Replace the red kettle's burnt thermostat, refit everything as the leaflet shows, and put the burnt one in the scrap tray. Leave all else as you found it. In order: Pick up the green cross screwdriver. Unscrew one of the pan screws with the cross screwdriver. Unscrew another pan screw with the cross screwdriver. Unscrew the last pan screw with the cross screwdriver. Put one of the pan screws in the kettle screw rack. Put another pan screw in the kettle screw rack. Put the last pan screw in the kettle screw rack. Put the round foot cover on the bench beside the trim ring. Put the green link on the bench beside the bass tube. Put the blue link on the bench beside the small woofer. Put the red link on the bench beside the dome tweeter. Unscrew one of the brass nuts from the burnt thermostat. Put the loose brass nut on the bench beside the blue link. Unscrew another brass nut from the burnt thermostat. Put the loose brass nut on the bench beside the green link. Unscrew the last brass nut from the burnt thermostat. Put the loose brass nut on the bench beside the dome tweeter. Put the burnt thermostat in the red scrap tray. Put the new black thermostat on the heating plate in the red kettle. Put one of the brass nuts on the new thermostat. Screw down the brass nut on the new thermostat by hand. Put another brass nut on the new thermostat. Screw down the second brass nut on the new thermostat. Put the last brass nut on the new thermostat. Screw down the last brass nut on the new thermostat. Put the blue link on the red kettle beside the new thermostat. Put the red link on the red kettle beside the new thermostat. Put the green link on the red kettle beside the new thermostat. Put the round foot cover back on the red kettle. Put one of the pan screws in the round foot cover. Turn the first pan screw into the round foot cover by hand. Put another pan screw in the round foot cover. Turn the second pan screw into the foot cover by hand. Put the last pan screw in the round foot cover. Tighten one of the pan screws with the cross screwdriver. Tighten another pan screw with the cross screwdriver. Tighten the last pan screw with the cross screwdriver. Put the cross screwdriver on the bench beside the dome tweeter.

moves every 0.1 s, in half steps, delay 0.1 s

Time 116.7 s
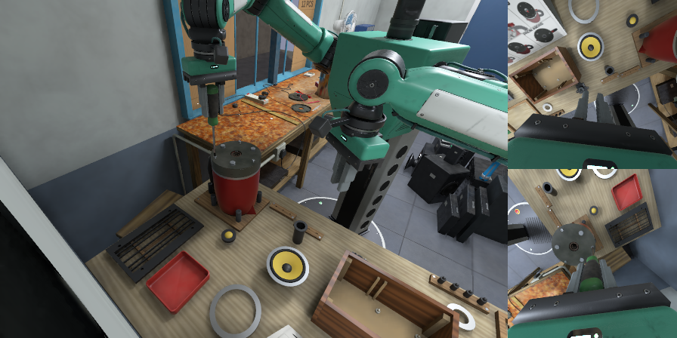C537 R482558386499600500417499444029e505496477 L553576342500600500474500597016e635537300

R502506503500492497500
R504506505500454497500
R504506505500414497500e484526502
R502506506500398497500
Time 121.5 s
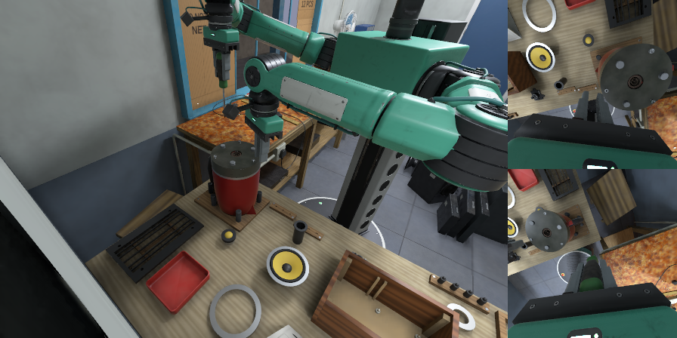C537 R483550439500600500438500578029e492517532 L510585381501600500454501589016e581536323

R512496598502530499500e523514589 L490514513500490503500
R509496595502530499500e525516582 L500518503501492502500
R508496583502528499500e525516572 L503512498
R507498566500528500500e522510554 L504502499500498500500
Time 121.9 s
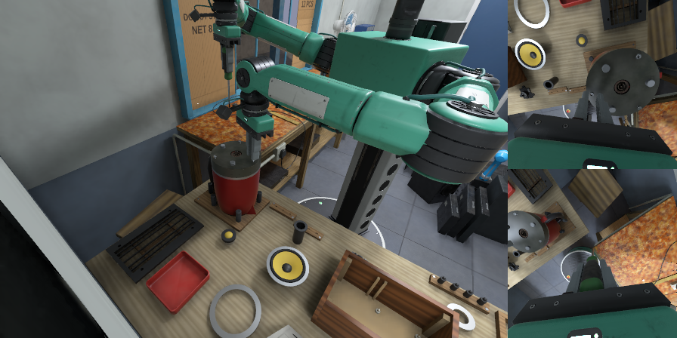C537 R485549461500600500457500590029e498520551 L508589384500600500448500586016e579537324

R505498547500530500500
R504498530502528499500
R503498513503516500500
hold
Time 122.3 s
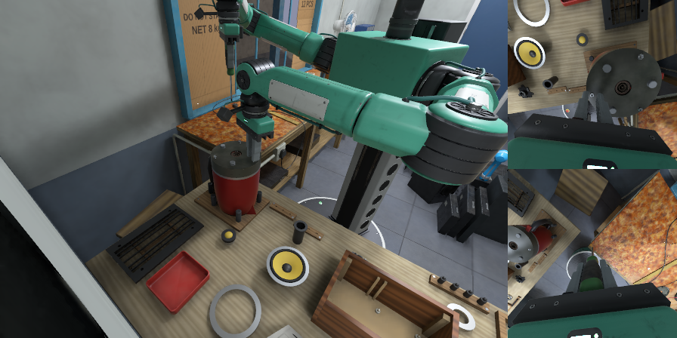C537 R485550470500600500476500597029e501521558 L508589384500600500448500585016e579537324

hold
hold
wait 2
R503496498 L503498498
R505496496 L505498496
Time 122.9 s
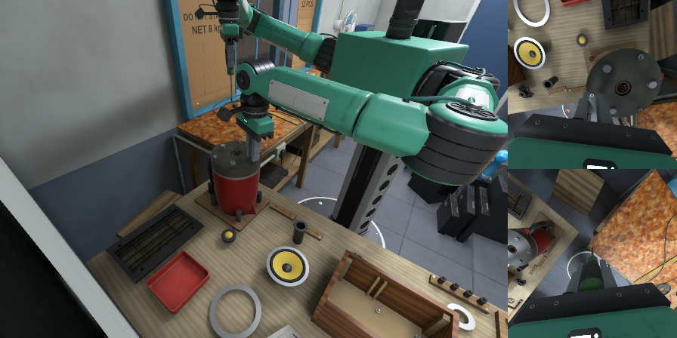C537 R485550470500600500476500597029e501521558 L508589384500600500448500585016e579537324

R505496496500502500500
hold
R504498499
hold
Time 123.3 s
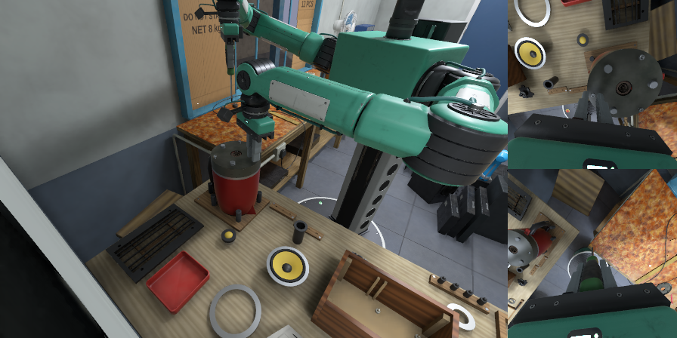C537 R486549470500600500477500597029e501521557 L508588383500600500448500585016e580537324

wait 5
L503506500
L504514502
L504514502
L504510499
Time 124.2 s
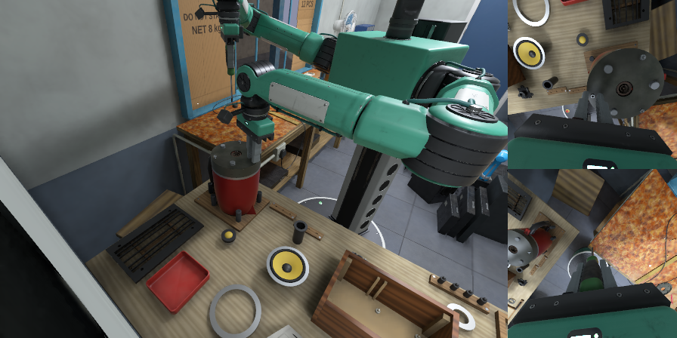C537 R486549470500600500477500597029e501521557 L508591384500600500448500585016e579538324

hold
hold
L503500500500500500485
hold
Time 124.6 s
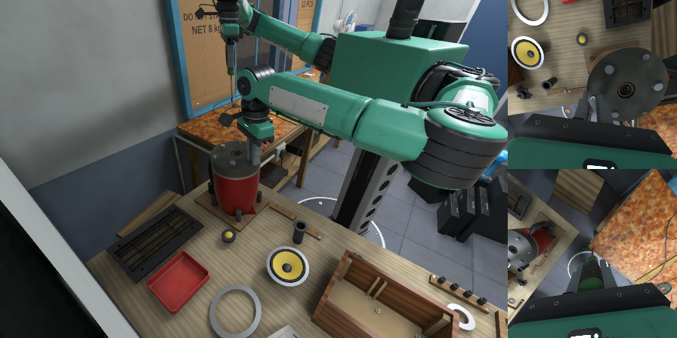C537 R486549470500600500477500597029e501521557 L508592384500600500448500585016e580539323

hold
hold
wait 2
L502498499500456500500
L502498499500410500500
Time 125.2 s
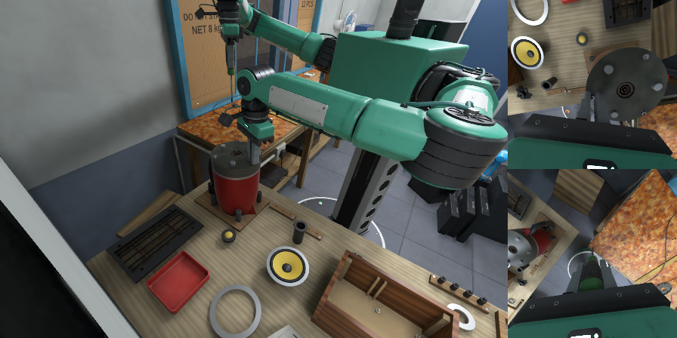C537 R486549470500600500477500597029e501521557 L508592384500600500445500583008e579539324

L504496499501394502500
L504496499501396502500
L504496499500396500500
L503496500500394500500e497492502
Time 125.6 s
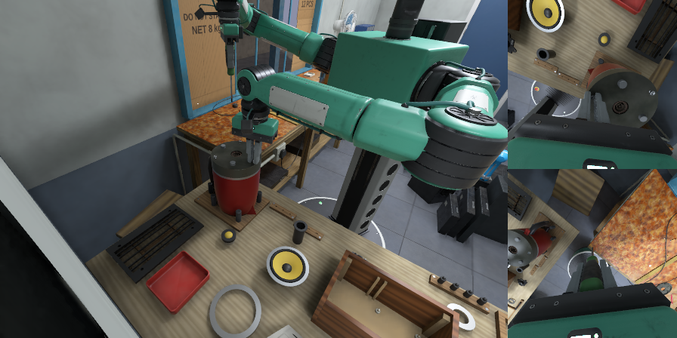C537 R485550470500600500477500597029e501521557 L508592384500600500402500519008e580538323

L503496500500394500500
L504496499500396500500
L503500498500394500500
L502500499500394500500e498488504
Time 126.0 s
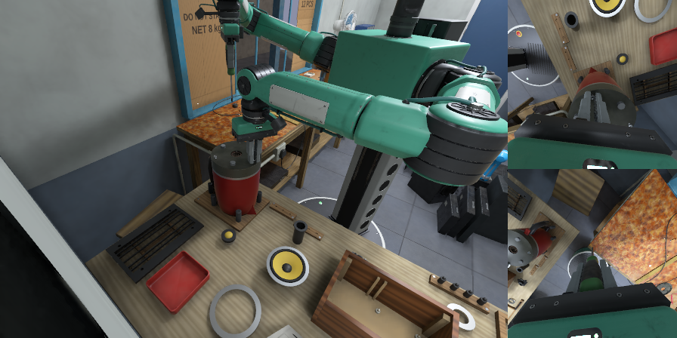C537 R486550470500600500477500597029e501521558 L509591384500600500418500443008e580537323

L502498499500394500500
L502496499500396500500
L502496499500394500500
L504498499498394501500
